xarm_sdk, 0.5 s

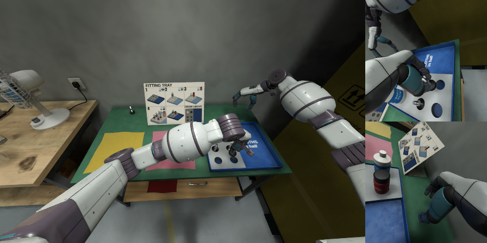R 794 -437 159, 0 1 -100, 61 79 0, 61, tips 21 17 153, 30 99 155, 6 99 155. L 487 -293 129, 0 0 -100, -56 83 0, 10, tips 22 -42 152, 34 -72 154, 8 -73 154. Base. Head -3 46. Camera 163 -4 680, 70 -3 -72, -5 -100 0
right.set_servo_cartesian([793.7, -437.4, 158.7, 179.8, -0.3, 142.1])
right.set_gripper_position(437)
right.move_thumb(21.3, 17.3, 153.3)
right.move_index(29.8, 99.1, 154.7)
right.move_middle(5.9, 98.8, 154.5)
left.set_servo_cartesian([487.2, -292.9, 128.5, 179.7, -0.1, -146.0])
left.set_gripper_position(74)
left.move_thumb(22.0, -41.8, 152.5)
left.move_index(34.2, -71.7, 154.4)
left.move_middle(8.2, -73.3, 153.7)
base.move(0.0, 0.0, 0.0)
head.move(-2.8, 45.8)

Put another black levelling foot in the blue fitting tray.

right.set_servo_cartesian([793.6, -437.1, 158.8, 179.8, -0.3, 142.1])
right.set_gripper_position(435)
right.move_thumb(21.5, 17.6, 153.3)
right.move_index(29.8, 98.9, 154.7)
right.move_middle(5.9, 98.4, 154.5)
left.set_servo_cartesian([473.0, -310.9, 99.7, 180.0, -0.3, -146.9])
left.set_gripper_position(0)
left.move_thumb(22.1, -55.8, 148.5)
left.move_index(31.7, -63.5, 151.5)
left.move_middle(8.9, -66.9, 151.0)
base.move(0.0, 0.2, 0.0)
